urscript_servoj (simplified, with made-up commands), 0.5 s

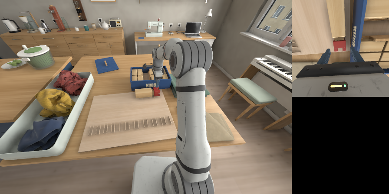R joints -10 32 85 0 63 -91, 643 106 968, 1 0 -100, 98 20 1, 66. Torso joints 432. Base. Head 3 46. Camera 5 154 1465, 70 3 -72, 5 -100 0
servoj([-0.1814, 0.5539, 1.4784, -0.0037, 1.1009, -1.5859])
rq_move(101)
set_torso([0.432])
set_base([0.000, 0.000, 0.0000])
set_head([0.0490, 0.7989])

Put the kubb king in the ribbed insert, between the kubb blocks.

servoj([-0.1850, 0.5558, 1.4814, -0.0080, 1.1086, -1.5895])
set_base([0.000, 0.000, -0.0001])
set_head([0.0478, 0.7989])
